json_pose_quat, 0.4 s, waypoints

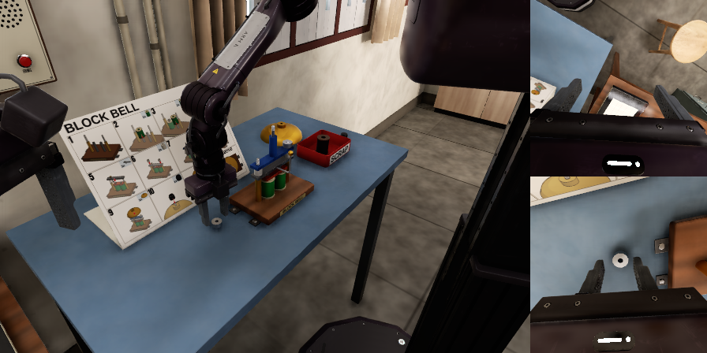R 478 14 857, 0 0 -100, -50 -87 0, 43. L 451 441 1158, 0 0 -100, 0 100 0, 110. Base. Camera 180 572 1382, 25 -79 -56, -96 -29 0
{"right": {"position": [0.478, 0.014, 0.857], "rotation": [0.000, -0.966, 0.259, 0.000], "gripper": 0.043}, "left": {"position": [0.451, 0.441, 1.158], "rotation": [0.001, 0.000, -1.000, 0.001], "gripper": 0.110}, "base": [0.000, 0.000, 0.000]}

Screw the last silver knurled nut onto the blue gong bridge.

{"right": {"position": [0.477, 0.010, 0.836]}, "left": {"position": [0.450, 0.441, 1.158], "rotation": [0.001, 0.000, -1.000, 0.000]}}
